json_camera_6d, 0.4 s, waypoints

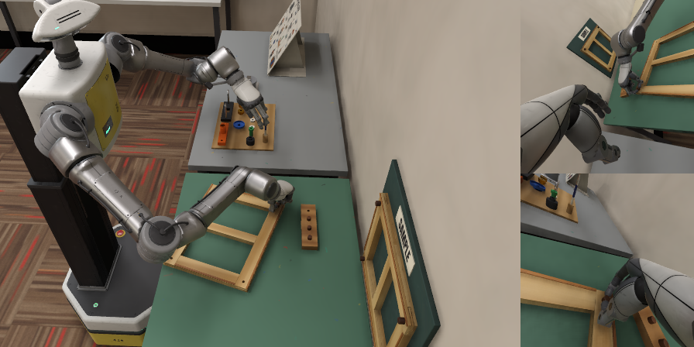R 62 111 1498, 0 70 72, 64 -55 53, 1, tips 18 38 122, 19 63 124, 7 48 70, -11 45 62. L -15 -190 1528, 30 65 70, -58 -46 67, 63, tips 12 -11 134, 26 -91 136, 7 -90 135, -11 -43 71. Base. Camera 1137, 1 -72 -69
{"right": {"position": [0.062, 0.111, 1.498], "rotation": [-0.764, -0.466, 0.446, 0.645, -0.547, 0.534], "gripper": 0.001, "thumb": [0.018, 0.038, 0.122], "index": [0.019, 0.063, 0.124], "middle": [0.007, 0.048, 0.070], "ring": [-0.011, 0.045, 0.062]}, "left": {"position": [-0.015, -0.190, 1.528], "rotation": [-0.755, 0.609, -0.243, -0.584, -0.456, 0.671], "gripper": 0.063, "thumb": [0.012, -0.011, 0.134], "index": [0.026, -0.091, 0.136], "middle": [0.007, -0.090, 0.135], "ring": [-0.011, -0.043, 0.071]}, "base": [0.000, 0.000, 0.000]}

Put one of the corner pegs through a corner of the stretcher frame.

{"right": {"position": [0.062, 0.111, 1.499], "rotation": [-0.764, -0.466, 0.446, 0.645, -0.547, 0.534], "gripper": 0.007, "thumb": [0.016, 0.034, 0.122], "index": [0.018, 0.068, 0.124], "middle": [0.007, 0.048, 0.069], "ring": [-0.011, 0.045, 0.063]}, "left": {"position": [-0.015, -0.190, 1.529], "rotation": [-0.761, 0.605, -0.236, -0.576, -0.462, 0.674], "gripper": 0.063, "thumb": [0.012, -0.012, 0.133], "index": [0.026, -0.091, 0.136], "middle": [0.007, -0.091, 0.135], "ring": [-0.011, -0.044, 0.071]}, "base": [0.000, 0.001, 0.000]}
